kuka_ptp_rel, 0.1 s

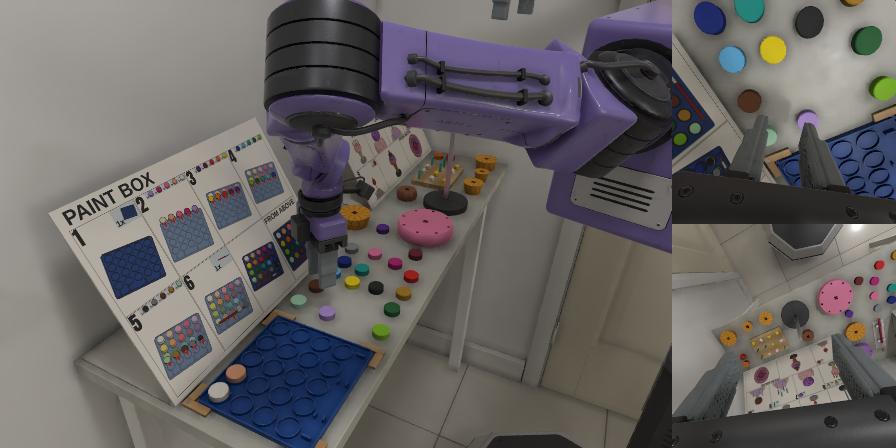R joints 170 39 42 112 -2 -107 80, 381 -187 1215, 0 0 -100, 0 100 0, 94. L joints 123 60 29 118 72 66 -79, 415 301 846, -1 1 -100, -93 37 1, 34. Torso joints 765. Base. Camera -70 778 1335, 60 -63 -50, -73 -69 0

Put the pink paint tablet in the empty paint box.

L: PTP_REL {A1 -2.11, A2 -3.43, A3 2.39, A4 -0.42, A5 0.39, A6 -0.46, A7 4.23}
